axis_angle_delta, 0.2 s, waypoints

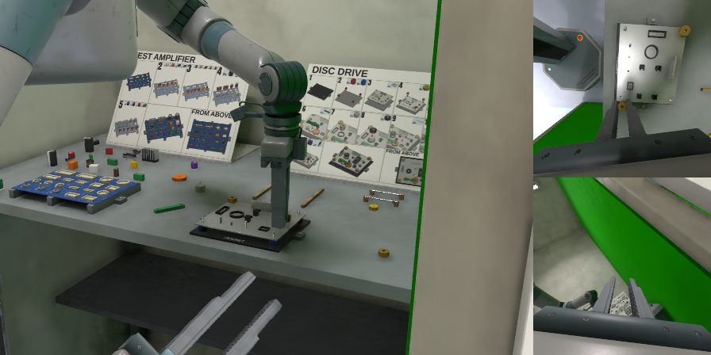R 221 -215 169, 81 36 46, 59 -43 -69, 30. L 422 242 61, 0 0 -100, 54 84 0, 18. Base. Camera 23 -802 512, 32 89 -31, 94 -33 1

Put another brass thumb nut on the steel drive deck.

right position: 0.0 0.0 0.0
left position: -0.6 0.4 -0.1; rotation: -0.29 -0.96 0.00 0.4; gripper: 0.0
base: 0.0 0.0 0.0
